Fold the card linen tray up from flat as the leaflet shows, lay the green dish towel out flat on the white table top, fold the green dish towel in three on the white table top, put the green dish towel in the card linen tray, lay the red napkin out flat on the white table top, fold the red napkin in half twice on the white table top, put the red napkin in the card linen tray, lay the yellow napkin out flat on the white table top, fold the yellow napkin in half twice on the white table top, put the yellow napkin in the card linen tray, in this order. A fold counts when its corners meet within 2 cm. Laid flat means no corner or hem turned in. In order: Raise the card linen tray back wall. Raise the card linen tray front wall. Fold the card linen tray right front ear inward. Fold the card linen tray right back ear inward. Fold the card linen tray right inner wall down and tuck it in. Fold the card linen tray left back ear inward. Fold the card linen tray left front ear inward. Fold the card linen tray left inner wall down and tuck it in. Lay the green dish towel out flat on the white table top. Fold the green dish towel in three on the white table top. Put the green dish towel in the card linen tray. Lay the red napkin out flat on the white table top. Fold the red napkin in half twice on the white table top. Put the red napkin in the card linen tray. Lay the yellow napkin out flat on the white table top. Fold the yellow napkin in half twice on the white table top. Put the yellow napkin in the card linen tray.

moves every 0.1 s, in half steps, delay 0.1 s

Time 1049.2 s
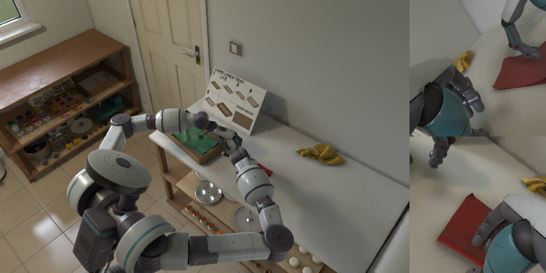C545 R533863534490599490568514572036t522530652i530585654m506588654e549809407 L519860585530595494407531519028t521466653i530418655m506418655e366813592

R495520497t500497501i500503501
R495508497
R495500495
R495500495
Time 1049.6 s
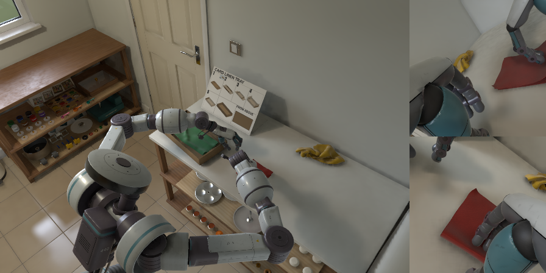C545 R532866533490599490568514572039t521528653i530588655m506588654e549811407 L519860585530595494407531519028t521466653i530418655m506418655e366813592

R495502495
R495502495
R495500495
R495500497
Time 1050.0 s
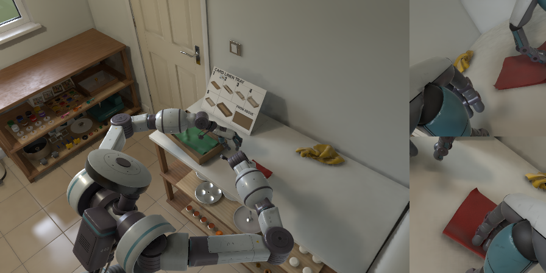C545 R531866532490599490568514572040t521528654i530588655m506589654e549811406 L519860585530595494407531519028t521466653i530418655m506418655e366813592

hold
hold
hold
R497500496
R495500495
